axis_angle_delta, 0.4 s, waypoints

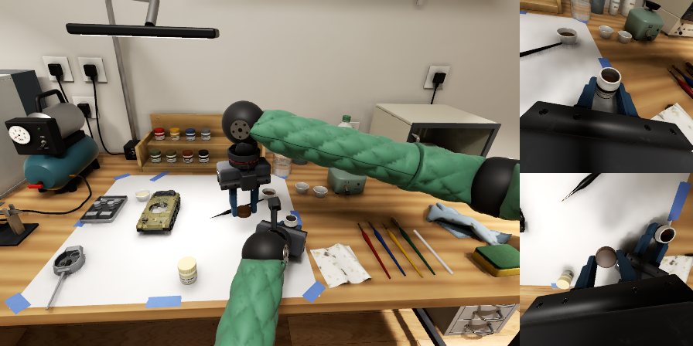R 768 -411 858, 0 0 -100, -50 -87 0, 36. L 701 -517 776, 31 -87 -39, -94 -33 0, 34. Camera 408 -42 1226, 57 -67 -47, -75 -66 3

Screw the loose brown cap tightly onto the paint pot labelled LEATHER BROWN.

right position: -4.5 -7.4 1.2; rotation: 0.02 0.03 1.00 10.4; gripper: 3.2
left position: 0.0 0.0 0.0; rotation: 0.44 -0.46 0.77 0.1; gripper: 0.0
